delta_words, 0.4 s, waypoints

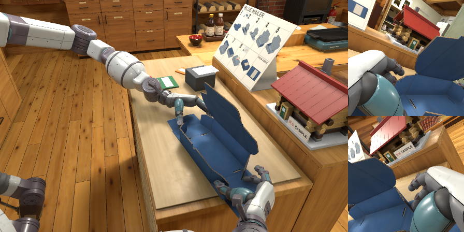R 174 563 487, -35 38 86, 92 0 38, 94, tips 21 4 153, 30 138 149, 5 100 155. L 83 575 775, 32 44 -84, -95 20 -26, 100, tips 27 1 155, 31 -137 150, 6 -102 154. Base. Camera 1388, 0 57 82, 100 1 0

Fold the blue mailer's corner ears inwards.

R right 5 down 2 away 8 ccw 2 close 8t500500500i500482506m500500500 L down 4 near 1 tipright 1 close 1t493500499i500500500m500501500 B500500500
